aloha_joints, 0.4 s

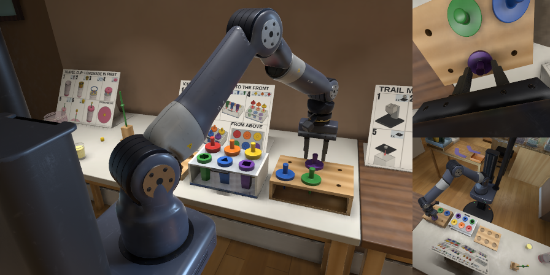R joints 29 58 60 0 62 -29, 562 -280 110, 0 0 -100, 0 100 0, 42. Torso joints 547. Base. Camera -326 -326 596, 81 39 -43, 41 -91 -6
[0.509, 1.012, 1.056, 0.001, 1.074, -0.513, 0.38, 0.547, 0.000, 0.000, 0.000]

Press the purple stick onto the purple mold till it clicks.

[0.509, 1.030, 1.062, 0.001, 1.047, -0.513, 0.38, 0.547, 0.000, 0.000, 0.000]
